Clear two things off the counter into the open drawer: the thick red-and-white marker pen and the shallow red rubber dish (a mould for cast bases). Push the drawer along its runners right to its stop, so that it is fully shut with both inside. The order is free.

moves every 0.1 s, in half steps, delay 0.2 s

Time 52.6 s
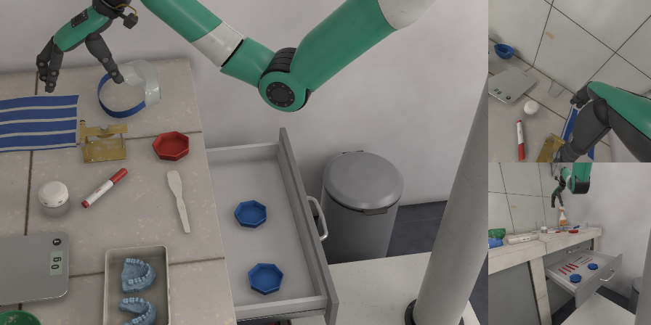C544 R419731545500600500401500483119t521486652i530630654m506630655

hold
R501508496500504500500t500506501i500494501m500494500
R503520490500510500500t500511501i500489501m500488500
R505534485500518500500t500511501i500487501m500488500
R508548481500524500500t500512500i500489500m500488500
R509554478502528501500t500512500i500489500m500488500
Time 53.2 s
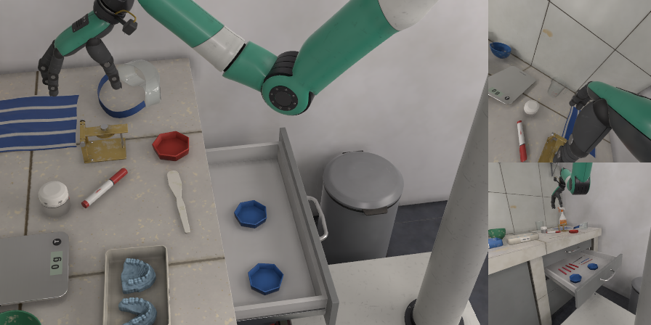C544 R420734543500600500401500488106t521495653i530620655m506622654

R510556474502530501500t500512500i500490500m500488500
R510558472500532500500t500512500i500490500m500488500
R512560472500532500500t500511500i500489500m500488500
R513560470502530501500t500510500i500489500m500488500
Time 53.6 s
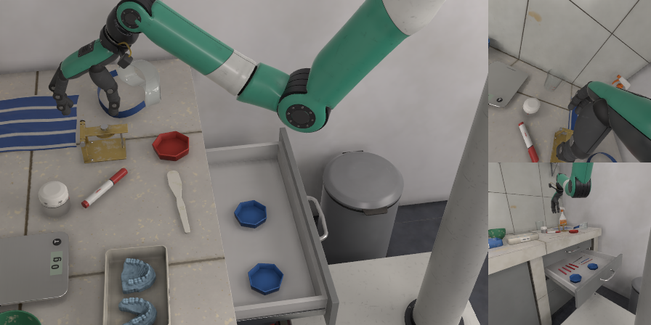C544 R422746538501600500401501511077t521509653i530607655m506607655

R511560470501530502500t500509500i500490500m500495500
R509562471502532501500t500502500i500494500m500495500
R510564472500532500500t500502500m500497500
R510558472500530500500t500503500
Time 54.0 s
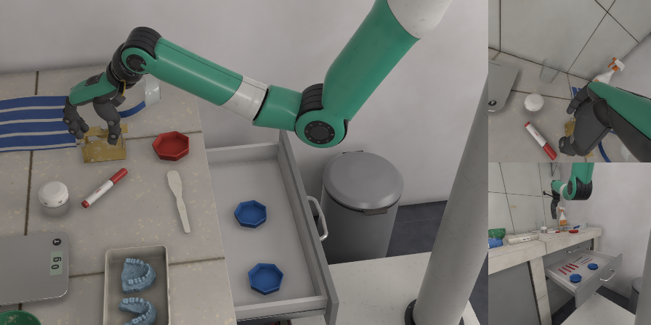C544 R424759532500600500406500535053t521521653i530594655m506595655

R509550476502526501500i500497499
R506540481502520501500t501512498i500491498m500496499
R504530487500514500500t500502500i500498500m500499500
R502516492500508500500t500499500i500503500
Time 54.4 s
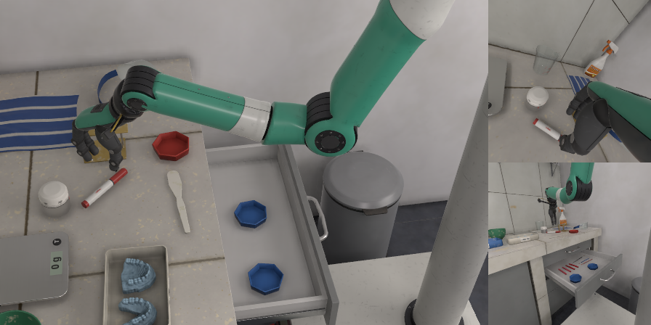C544 R426772526501600500416500554047t522524653i530590654m506592654

R501506496i500505501
Rm500501500
hold
Rt500499500
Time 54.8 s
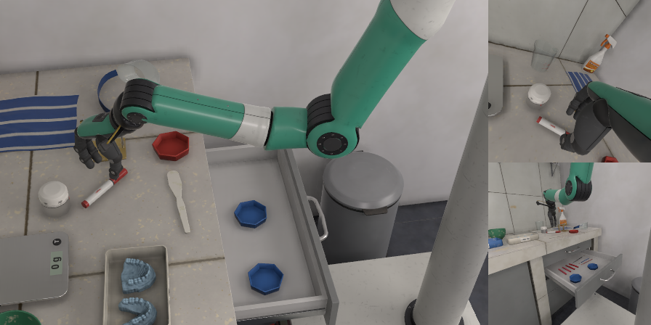C544 R427775524501600501419500558046t522525653i530591655m506591654

R500502500
R500508500
R498512499
R498512499
R499510498
R499508498
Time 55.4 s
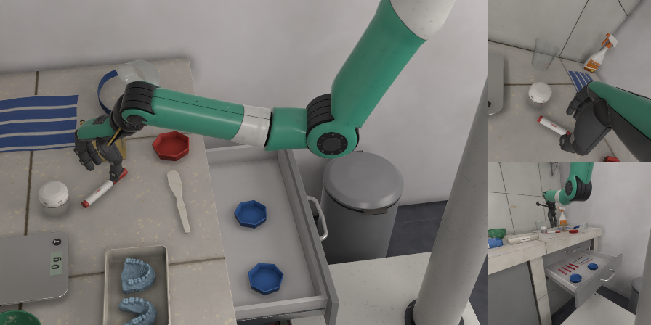C544 R427777524501600500419500558047t521524653i530591655m506592654

R498510499
R498510499
R500510500
R498510499
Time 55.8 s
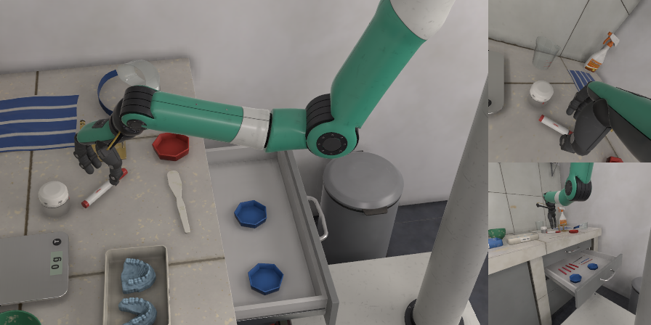C544 R426779524501600501419500558047t521524653i530591655m506592654

R498512499
R498510499
R501510498
R501510498
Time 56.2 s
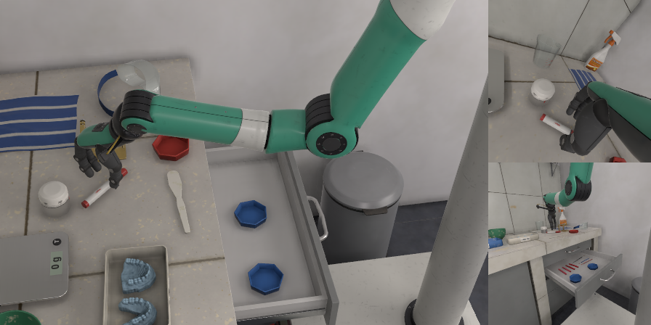C544 R426782524501600501419500558047t521524653i530591655m506592654

R500512500
R500510500
R500510500
R502512501
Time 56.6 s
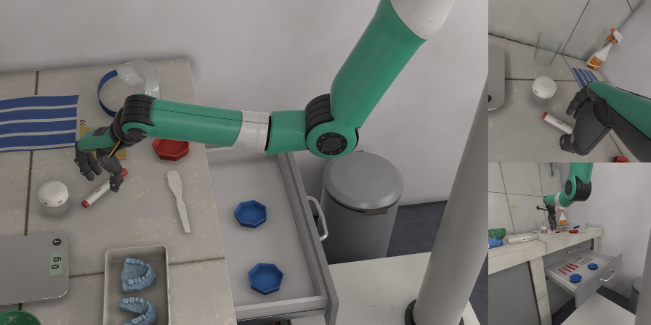C544 R426784524501600501419500558047t521524653i530591655m506592654

R502512501
R500510500
R500510500
R500510500
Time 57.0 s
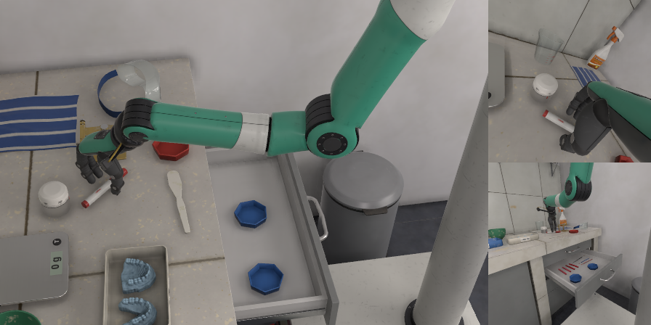C544 R426787524501600501419500558047t521524653i530591655m506592654

R500512500
R500510500
R500506500
R500504500
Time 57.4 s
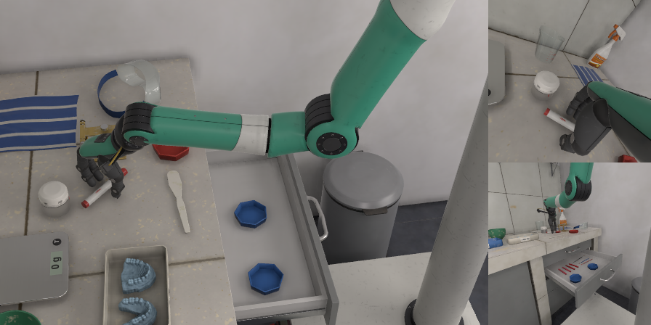C544 R426789524501600500419500558047t521524653i530591655m506592654

hold
Ri500501500
hold
Rt500501500i500499500m500499500
Rt500505500i500495500m500495500
hold
R500500500i500495500m500495500
Rt500503500i500495500m500495500
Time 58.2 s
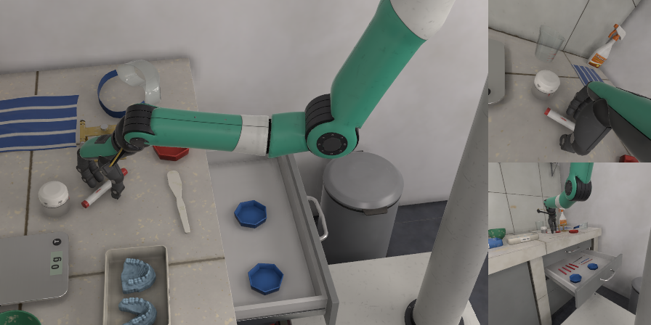C544 R426790524500600501419500558044t521525653i530591655m506590654

Rt500503500i500495500m500495500
Rt500503500i500494500m500495500
Rt500504500i500494500m500495500
Rt500504500i500494500m500495500
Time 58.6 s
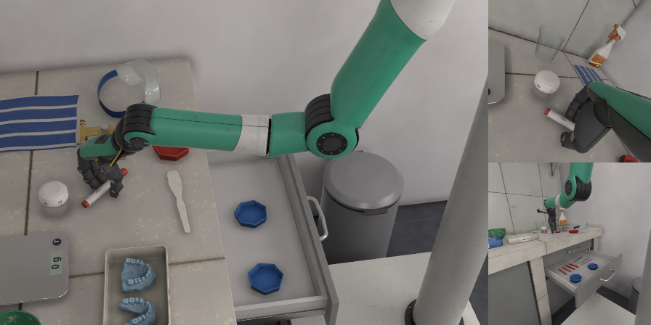C544 R426790524500600501419500558033t522530653i530585655m506583654

Rt500504500i500494500m500495500
Rt500504500i500493500m500495500
Rt500504500i500493499m500495500
Rt499504500i500493499m500495500
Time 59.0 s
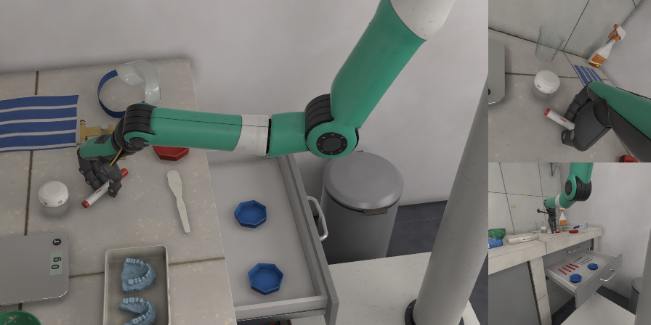C544 R426789524500600501419500558023t522534653i530578655m506577654

Rt499504500i500493500m500495500
Rt499500500i501500500m500498500
Rt500504499i500498499
Rt501509497i500496497m500499498
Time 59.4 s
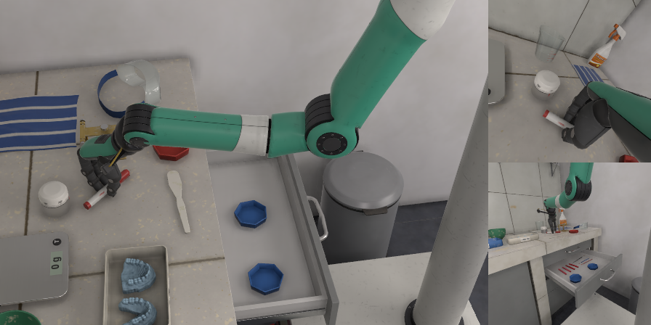C544 R426789524501600500419500558014t522538653i530571655m506572655

Rt501513496i499493497m500497498
hold
Rt501511497m500496499
Ri500493498
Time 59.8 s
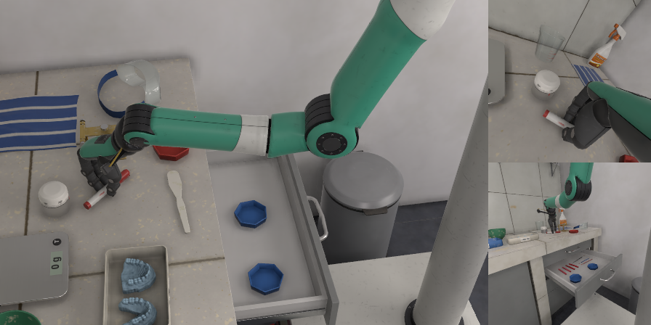C544 R426790524501600500419500558012t522539653i530571654m506572654

hold
hold
hold
hold
